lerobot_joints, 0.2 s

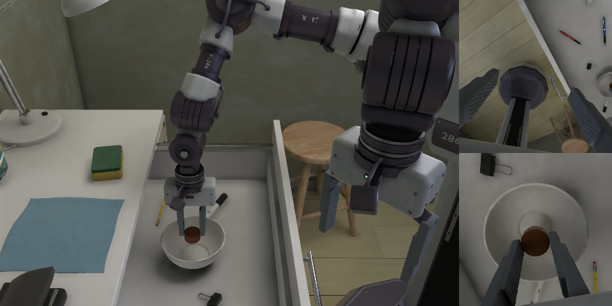R joints -63 127 14 98 -27 10 85, 458 -440 80, 10 10 -99, 71 -71 0, 36. L joints 130 -4 -115 67 -83 47 154, 535 -2 422, 0 0 -100, 0 -100 0, 104. Torso joints 595. Camera 933 163 830, -58 -59 -57, -71 70 0
{"right_j1.pos": -62.7, "right_j2.pos": 126.6, "right_j3.pos": 13.8, "right_j4.pos": 97.6, "right_j5.pos": -27.0, "right_j6.pos": 10.5, "right_j7.pos": 84.6, "right_grip.pos": 35, "left_j1.pos": 129.8, "left_j2.pos": -3.7, "left_j3.pos": -114.6, "left_j4.pos": 66.7, "left_j5.pos": -83.5, "left_j6.pos": 46.6, "left_j7.pos": 154.2, "left_grip.pos": 100, "t1.pos": 595.5}

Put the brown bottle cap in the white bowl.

{"right_j1.pos": -63.1, "right_j2.pos": 126.5, "right_j3.pos": 14.0, "right_j4.pos": 97.5, "right_j5.pos": -26.9, "right_j6.pos": 10.4, "right_j7.pos": 84.5, "right_grip.pos": 0, "left_j1.pos": 129.5, "left_j2.pos": -3.5, "left_j3.pos": -114.3, "left_j4.pos": 67.1, "left_j5.pos": -83.5, "left_j6.pos": 46.1, "left_j7.pos": 154.5, "left_grip.pos": 100, "t1.pos": 570.2}
